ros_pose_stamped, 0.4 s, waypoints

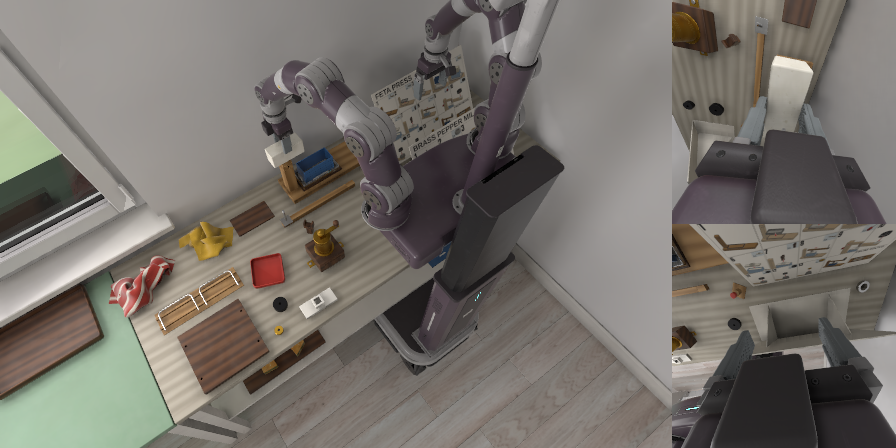R 351 -219 350, 0 0 -100, 0 -100 0, 94. L 488 272 303, 0 1 -100, 100 0 0, 48. Base. Camera -404 583 1345, 45 -23 -86, -56 -82 -7
right_pose: {position: {x: 0.3515, y: -0.2186, z: 0.3501}, orientation: {x: 1.000, y: 0.000, z: -0.001, w: 0.001}}
right_gripper: {position: 0.0940}
left_pose: {position: {x: 0.4882, y: 0.2723, z: 0.3031}, orientation: {x: -0.707, y: -0.707, z: -0.005, w: 0.002}}
left_gripper: {position: 0.0478}
base: {forward: 0.0000, left: 0.0000, turn_left: 0.000}

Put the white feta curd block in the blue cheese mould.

right_pose: {position: {x: 0.3516, y: -0.2190, z: 0.3499}, orientation: {x: 1.000, y: 0.000, z: -0.001, w: 0.000}}
left_pose: {position: {x: 0.5047, y: 0.1880, z: 0.2836}, orientation: {x: -0.707, y: -0.707, z: -0.002, w: 0.000}}
left_gripper: {position: 0.0428}
